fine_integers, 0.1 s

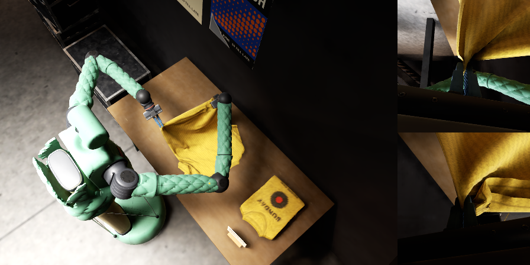R 863 -39 290, 9 51 -86, -100 4 -8, 3. L 465 16 354, -2 -78 -62, 97 -16 17, 4. Base. Camera 95 -910 2184, 26 36 -90, 78 -62 -3
86268,-3948,28971,-18661,19058,4275,347,46471,1602,35441,18486,14452,-7247,449,0,0,0

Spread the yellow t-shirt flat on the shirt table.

86281,-3868,29047,-18729,19117,4191,0,46524,1669,35422,18476,14456,-7265,0,0,0,0
